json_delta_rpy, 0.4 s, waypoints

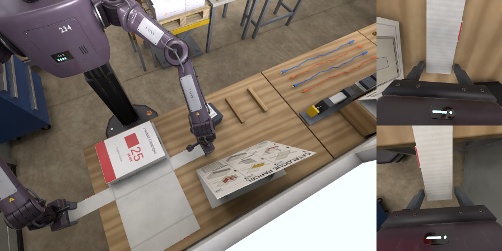R 605 -331 8, 0 0 -100, 100 0 0, 77. L 601 356 13, 0 0 -100, -100 -1 0, 77. Base. Camera 803 160 908, -36 19 -91, 45 89 1

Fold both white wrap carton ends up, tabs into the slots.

{"right": {"position": {"x": 0.3, "y": -0.1, "z": -0.1}, "grip": 0.66}, "left": {"position": {"x": -0.4, "y": 0.0, "z": -1.1}, "grip": 0.66}, "base": {"forward": 0.0, "left": 0.1, "turn_left": 0.0}}
